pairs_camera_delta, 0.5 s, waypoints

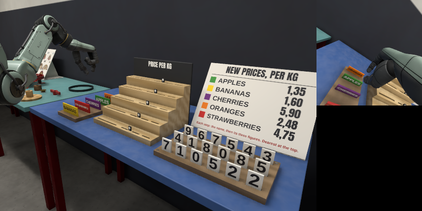R -337 -174 1013, 16 86 48, 67 -45 59, 5, tips 19 39 149, 21 74 150, 8 52 89, -13 48 80. Base. Camera 369, 2 -95 -31

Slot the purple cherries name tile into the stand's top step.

position x=-2 y=+113 z=+37 grip=+1 thumb thumb_x=+1 thumb_y=+0 thumb_z=-1 index index_x=+0 index_y=+0 index_z=+0 middle middle_x=+0 middle_y=+0 middle_z=-1 ring ring_x=+0 ring_y=+0 ring_z=+0 | base forward=+0 left=+0 turn_left=+0.0
